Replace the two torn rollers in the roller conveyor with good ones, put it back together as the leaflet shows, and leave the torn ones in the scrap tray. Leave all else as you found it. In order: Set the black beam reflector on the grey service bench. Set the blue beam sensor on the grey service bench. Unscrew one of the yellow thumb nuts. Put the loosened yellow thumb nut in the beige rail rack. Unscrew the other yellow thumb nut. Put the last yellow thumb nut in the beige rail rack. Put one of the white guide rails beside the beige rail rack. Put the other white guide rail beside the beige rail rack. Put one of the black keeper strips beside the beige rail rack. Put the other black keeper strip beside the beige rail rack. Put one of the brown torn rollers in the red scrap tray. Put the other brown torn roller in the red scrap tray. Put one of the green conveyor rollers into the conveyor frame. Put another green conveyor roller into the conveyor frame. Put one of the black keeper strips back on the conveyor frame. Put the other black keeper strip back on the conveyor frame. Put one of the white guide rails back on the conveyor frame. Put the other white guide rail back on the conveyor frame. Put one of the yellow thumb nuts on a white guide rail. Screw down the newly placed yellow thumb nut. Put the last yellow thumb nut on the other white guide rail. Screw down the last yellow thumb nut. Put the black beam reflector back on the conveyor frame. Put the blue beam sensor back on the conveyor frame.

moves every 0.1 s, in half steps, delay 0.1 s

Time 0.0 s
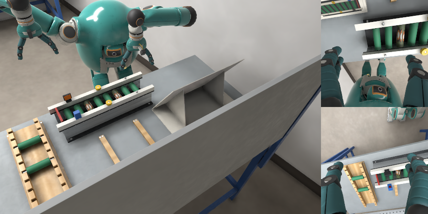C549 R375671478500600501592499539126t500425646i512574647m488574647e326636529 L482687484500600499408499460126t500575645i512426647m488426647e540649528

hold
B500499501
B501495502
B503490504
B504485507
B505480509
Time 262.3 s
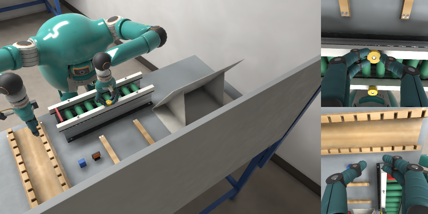C549 R388698396500600500444500583031t500475645i512524646m488524646e320657422 L451712446500600500410500456017t500518645i512483646m488485645e504658498

L502498499498618501500
L502498499500618500500
L501498497501618502500
L501498497501620502500
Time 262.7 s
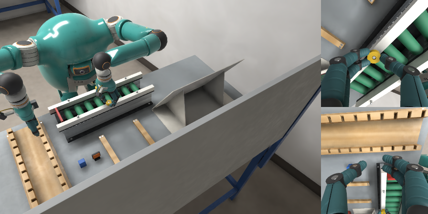C549 R388698396500600500444500583031t500475645i512524646m488524646e320657422 L451712446500600500409500542017t500518645i512483646m488485645e505663497

L501498497499620503500e501510497
L499498498499618503500
L499498498498618501500
L499498498500620500500
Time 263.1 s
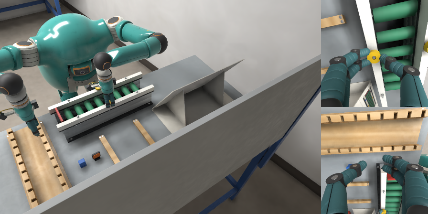C549 R389698396500600500444500583031t500475645i512524646m488524646e320657422 L451712446500600500476500597017t500518645i512483645m488486645e506666496

L497498497501620502500
L497498497501592502500t500490497i500508498m500506498
L496498500498546501500t500499500i500501500m500499500
Lt500501500i500499500m500497500
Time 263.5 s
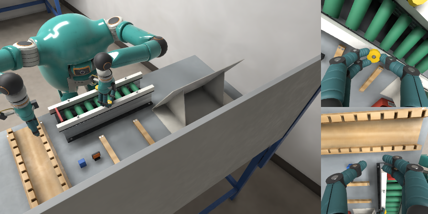C549 R389698396500600500444500583031t500475645i512524646m488524646e320657422 L452712446500600500547500588017t500519645i512482646m488487645e506670495

Lt500502499i500498499m500496500
Lt500503499i500497499m500495500
Lt500505500i500494500m500491501
Lt500506500m500490501
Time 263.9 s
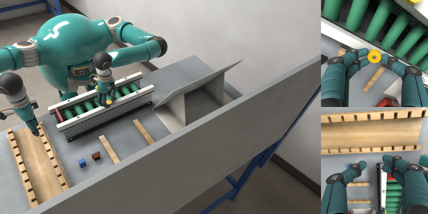C549 R388698396500600500444500583031t500475645i512524646m488524646e320657422 L451712446500600500550500587025t500523645i512479645m488482645e505670495

Lt500504501i500496501m500493501
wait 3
Li500499500
hold
hold
R519510499501500502500t500505500i500495500m500496500 L502476499
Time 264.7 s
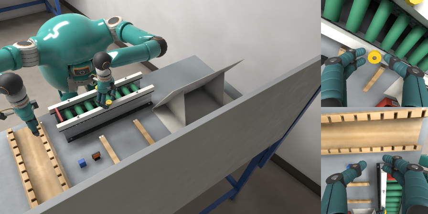C549 R388698396500600500444500583031t500475645i512524646m488524646e320657422 L451712446500600500549500587036t500527646i512474646m488474646e505670495

R541522495503500501500 L507452502e495468504
R567534492503500503500t500505500 L531440514500492500500e513460525
R585542492503500503500t500503499m500499500 L558438530502484499500e531454548
R598548494505500502500t500512496i500491498m500492498 L582450542500478500500e545454571
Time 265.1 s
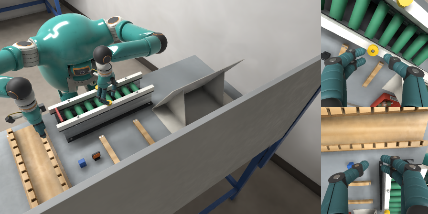C549 R397703395499600501444498583023t500480645i512520646m488520646e328658418 L454704447500600500547500588036t500527646i512474646m488474646e506665498

R600550493505500502500t500503499i500498500m500498500 L595466550500474500500e557476584
R599550491503500503500t500510497i500492498m500493498 L601480554501472502500e554494582
R599550491503500503500t500494502i500503501m500502501 L603490554503470501500e551502586
R599550491503500503500 L603496554502470499500e543502588
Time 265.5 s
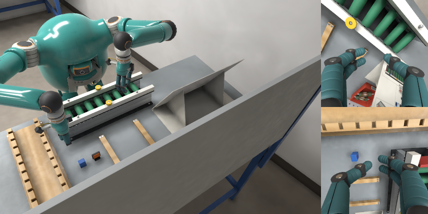C549 R418713394496600505445493583011t500487643i512515646m488516645e349662413 L474695458500600499530501595036t500527646i512474646m488474646e518659515

R595548491503500501500 L603500554500472500500
R579542494503500501500 L603504554500472500500
R562530494 L603506554502472499500
R535516496500500500500 L600508552501472497500
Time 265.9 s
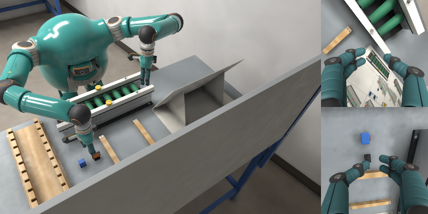C549 R439724392494599509445489583019t500482645i512517646m488518646e372668413 L497695470499600499508501600036t500527646i512474646m488474646e526660535

L598510551501472497500
R498500501 L585510545500476500500e505500566
L566508533500482500500
L537504518499490498500
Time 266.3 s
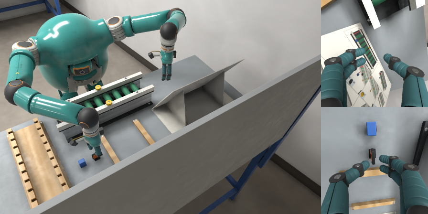C549 R443726392494599509445489583019t500481645i512518646m488518646e377670415 L518697481499600500488500599036t500527646i512474646m488474646e529662551

hold
hold
R500500500
R500504500
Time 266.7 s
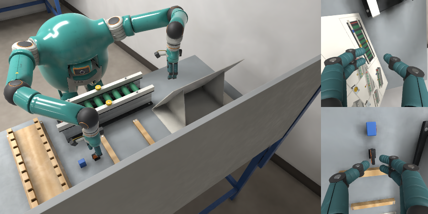C549 R443726392494599509445489583019t500481645i512518646m488518646e377670415 L523698483500600500483500599036t500527646i512474646m488474646e529662555

R499520498
R499538498
R499544498
R500542500t500503500i500496500m500497500
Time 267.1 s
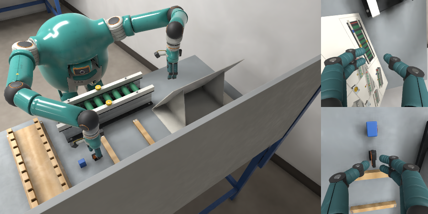C549 R443730392494599509445489583019t500481645i512518646m488518646e377672414 L523698483500600500483500599036t500527646i512474646m488474646e529662554

R500530500t500504500i500495500m500496500
R500516500t500504500
R500506500t500504500i500495500m500496500
R500502500t500504500i500495500m500496500
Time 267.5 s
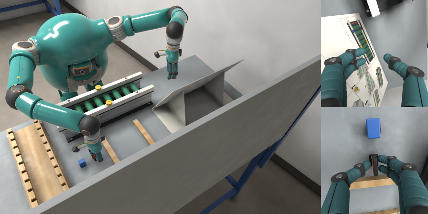C549 R443737391494599509445489583012t500485645i512514647m488515646e377675414 L523698483500600500483500599036t500527646i512474646m488474646e529662554

Rt500504500i500495500m500496500
Rt500502500i500498500m500496500
Rt500505498i500496498m500497499
Rt500516492i500487494m500488495
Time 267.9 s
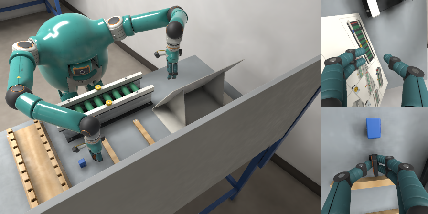C549 R443737391494599509445489583006t500487646i512510647m488512647e377675414 L522698483500600500483500599036t500527646i512474646m488474646e529662554

Rt500526485i500479489m500480490
Rt500528482i500477487m500478488
Rt500528483i500477488
R498500501
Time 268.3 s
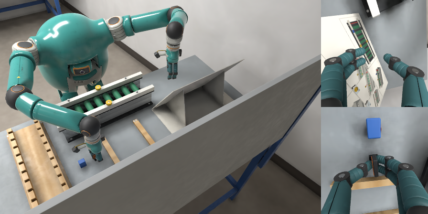C549 R443737391494599509445489583003t500490644i512509646m488510646e377675414 L522698483500600500483500599036t500527646i512474646m488474646e529662554

Rt500527484
hold
hold
R500476500
